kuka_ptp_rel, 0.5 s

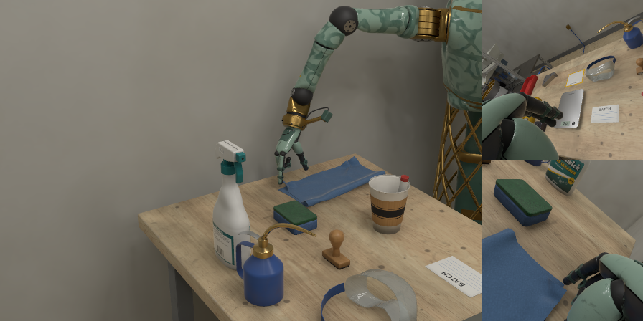R joints 114 51 -27 83 -77 29 67, 333 -475 931, 3 23 -97, 83 -55 -10, 54, tips 13 -6 105, 13 84 105, 5 37 62. L joints 141 5 84 83 104 87 -103, 378 -37 1297, 0 0 -100, -100 0 0, 81, tips 13 10 103, 18 -89 104, 3 -89 105. Torso joints 825. Camera 1943 -129 1739, -87 -26 -42, -27 96 -3

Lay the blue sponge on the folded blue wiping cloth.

R: PTP_REL {A1 6.73, A2 -3.40, A3 -5.40, A4 3.17, A5 -3.66, A6 -0.19, A7 4.97}
R: GRIP(53.3)
L: PTP_REL {A1 -0.02, A2 -0.26, A3 -0.01, A4 -0.27, A5 0.01, A6 0.03, A7 -0.04}
